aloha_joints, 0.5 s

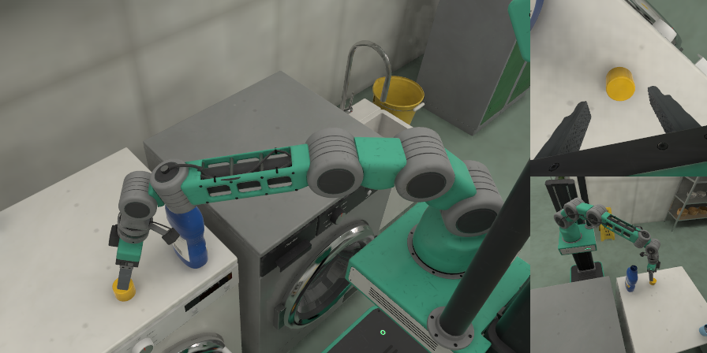R joints -50 51 23 35 0 55 0, 520 552 101, 18 22 -96, -77 64 0, 76. Torso joints 591. Camera -147 736 1074, 51 -46 -73, -66 -75 1
[-0.874, 0.886, 0.406, 0.605, -0.006, 0.960, 0.005, 0.69, 0.591]

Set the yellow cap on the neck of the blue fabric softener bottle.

[-0.873, 0.912, 0.400, 0.594, -0.008, 0.959, 0.004, 0.69, 0.591]
